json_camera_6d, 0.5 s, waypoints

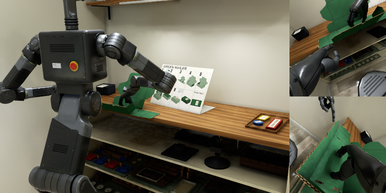R -118 78 1833, 9 94 33, -79 -14 60, 62, tips 15 8 124, 24 84 125, 6 86 125, -9 41 66, -21 39 60. L -407 114 1805, 30 95 9, -60 26 -75, 0, tips 37 -83 87, 26 -138 102, 6 -32 73, -9 -38 59, -21 -38 55. Base. Camera 1367, -3 -97 -25
{"right": {"position": [-0.118, 0.078, 1.833], "rotation": [-0.613, 0.313, -0.726, -0.785, -0.140, 0.603], "gripper": 0.062, "thumb": [0.015, 0.008, 0.124], "index": [0.024, 0.084, 0.125], "middle": [0.006, 0.086, 0.125], "ring": [-0.009, 0.041, 0.066], "little": [-0.021, 0.039, 0.060]}, "left": {"position": [-0.407, 0.114, 1.805], "rotation": [0.741, -0.166, -0.651, -0.603, 0.262, -0.754], "gripper": 0.000, "thumb": [0.037, -0.083, 0.087], "index": [0.026, -0.138, 0.102], "middle": [0.006, -0.032, 0.073], "ring": [-0.009, -0.038, 0.059], "little": [-0.021, -0.038, 0.055]}, "base": [0.000, 0.000, 0.000]}

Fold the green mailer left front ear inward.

{"right": {"position": [-0.116, 0.093, 1.835], "rotation": [-0.616, 0.310, -0.724, -0.783, -0.134, 0.608], "gripper": 0.062, "thumb": [0.015, 0.008, 0.124], "index": [0.023, 0.087, 0.126], "middle": [0.006, 0.086, 0.125], "ring": [-0.009, 0.041, 0.066], "little": [-0.021, 0.039, 0.060]}, "left": {"position": [-0.387, 0.118, 1.795], "rotation": [0.741, -0.166, -0.650, -0.603, 0.262, -0.754], "gripper": 0.000, "thumb": [0.036, -0.083, 0.086], "index": [0.026, -0.138, 0.103], "middle": [0.006, -0.037, 0.067], "ring": [-0.010, -0.038, 0.059], "little": [-0.020, -0.038, 0.055]}, "base": [0.000, 0.001, 0.000]}
